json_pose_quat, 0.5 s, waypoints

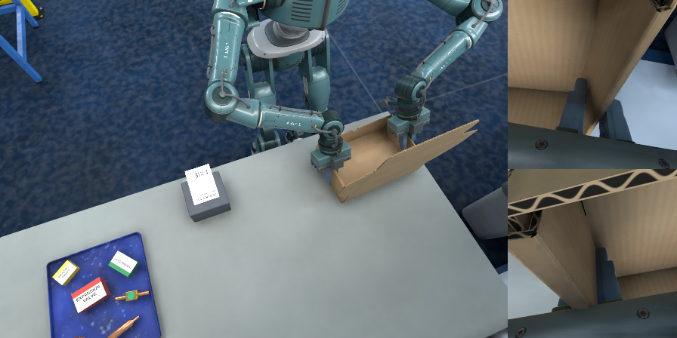R 527 -87 24, 43 3 -90, -6 100 0, 9. L 512 182 55, 44 15 -88, -6 99 14, 14. Base. Camera 781 -430 876, -39 13 -91, 33 94 -1
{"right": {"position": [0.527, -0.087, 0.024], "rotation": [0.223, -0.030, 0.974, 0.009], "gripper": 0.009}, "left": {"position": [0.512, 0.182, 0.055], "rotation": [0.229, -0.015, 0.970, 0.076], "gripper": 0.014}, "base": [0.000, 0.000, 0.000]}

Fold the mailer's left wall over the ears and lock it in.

{"right": {"position": [0.528, -0.087, 0.021], "rotation": [0.237, -0.032, 0.971, 0.006], "gripper": 0.000}, "left": {"position": [0.513, 0.184, 0.026], "rotation": [0.227, -0.023, 0.972, 0.062], "gripper": 0.010}}
